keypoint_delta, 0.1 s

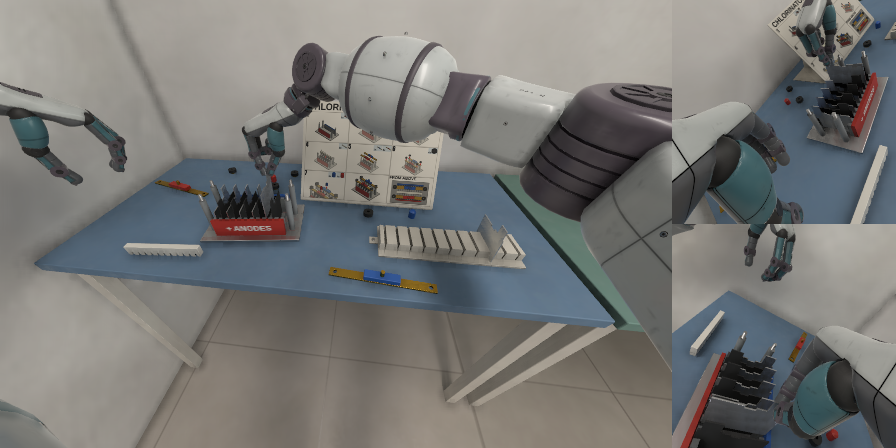R -178 269 534, -13 99 -2, -96 -12 24, 0, tips 21 51 152, 25 66 154, 9 55 78. L -506 218 432, 0 100 0, -60 0 -80, 50, tips 22 -23 153, 30 -93 154, 6 -93 154. Camera 423, 0 65 76, 100 0 0

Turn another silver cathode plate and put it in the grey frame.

R500504500t509530486i506470484m500499501 L500500500497500496503500503t500500500i500501500m500500500
